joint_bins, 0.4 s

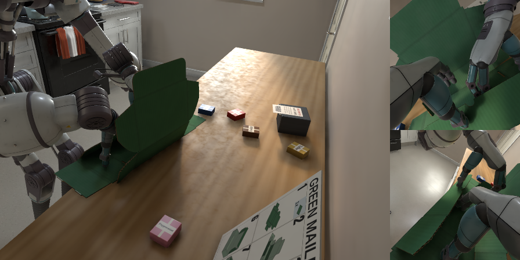R joints 61 48 -43 104 90 -75 -46, 619 -177 871, -6 4 -100, 9 100 3, 119, tips 23 -10 151, 30 130 153, 6 131 154. L joints 50 19 -45 122 4 -83 38, 653 -50 924, 27 -8 -96, -93 26 -28, 90, tips 22 6 153, 29 -103 155, 6 -105 154. Torso joints 477. Base. Camera 1086 -780 1416, -29 80 -52, 92 38 7

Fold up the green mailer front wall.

128 128 128 128 128 128 128 253 128 128 128 128 128 128 128 127 129 129 127 128 125 128 130 128 160 128 128 128 128 128 128 128 128 128 128 128 128 128
